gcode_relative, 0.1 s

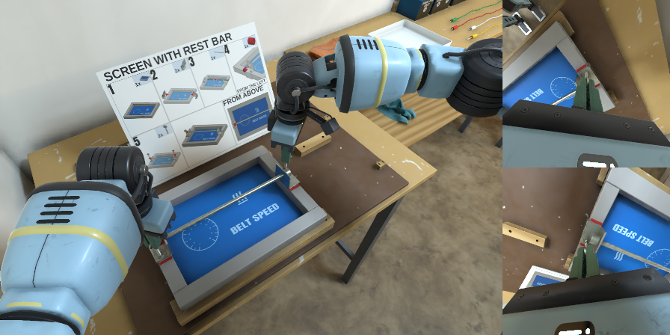R 575 14 993, 0 0 -100, -59 81 0, 4. L 543 354 993, 0 0 -100, 73 68 0, 3. Base. Camera 209 339 1532, 54 -34 -77, -55 -84 -2

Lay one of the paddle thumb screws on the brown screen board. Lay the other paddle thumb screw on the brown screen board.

T1 G91 G1 X0.0 Y0.0 Z0.0 A0.0 B0.0 C0.3 S0.0
T2 G91 G1 X0.3 Y-0.2 Z0.0 A0.0 B0.0 C0.3 S0.0
